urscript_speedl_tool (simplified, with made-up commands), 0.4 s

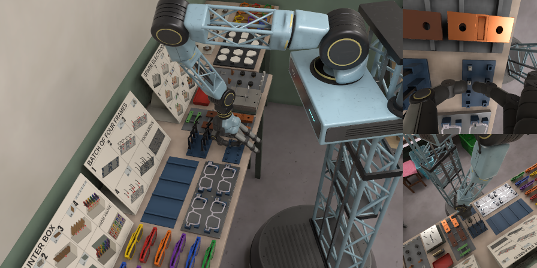R 33 1366 1290, 10 99 -3, 95 -10 -29, 9, tips 0 -17 158, 30 122 159, 0 15 160, -30 124 157. Camera 1390, -5 71 71, 100 7 0

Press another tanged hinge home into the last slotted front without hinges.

speedl(in_tool([0.000, 0.000, 0.000, 0.00, 0.00, 0.00]), a=5)
rq_move(255)
set_thumb([0.000, 0.017, 0.002])
set_index([0.000, 0.000, 0.000])
set_middle([0.000, -0.015, 0.000])
set_ring([0.000, 0.000, 0.000])
